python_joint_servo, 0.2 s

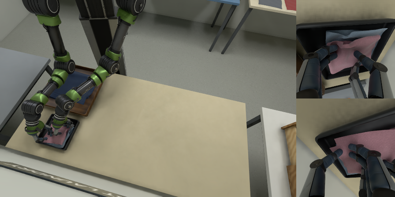R joints 17 10 95 -4 -59 -158, 609 -365 30, 19 11 -98, -82 56 -10, 13, tips 0 -16 145, 12 15 147, -12 14 147. L joints -45 32 62 -10 -42 -155, 576 -272 38, 10 -25 -96, 87 -44 21, 39, tips 0 29 145, 12 -28 147, -12 -28 147. Torso joints 607. Base. Camera 911 208 1016, -46 8 -88, 10 99 3
right.servo_j([0.293, 0.181, 1.662, -0.078, -1.024, -2.765])
right.gripper.move(0.013)
right.move_thumb(0.000, -0.016, 0.145)
right.move_index(0.012, 0.015, 0.147)
right.move_middle(-0.012, 0.014, 0.147)
left.servo_j([-0.781, 0.560, 1.086, -0.173, -0.737, -2.708])
left.gripper.move(0.039)
left.move_thumb(0.000, 0.029, 0.145)
left.move_index(0.012, -0.028, 0.147)
left.move_middle(-0.012, -0.028, 0.147)
torso.move(0.607)
base.move(0.000, 0.000, 0.000)

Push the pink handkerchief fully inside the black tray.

right.servo_j([0.293, 0.180, 1.660, -0.078, -1.021, -2.765])
right.gripper.move(0.014)
right.move_index(0.012, 0.016, 0.147)
right.move_middle(-0.012, 0.015, 0.147)
left.servo_j([-0.780, 0.545, 1.107, -0.171, -0.743, -2.710])
left.gripper.move(0.040)
left.move_index(0.012, -0.028, 0.146)
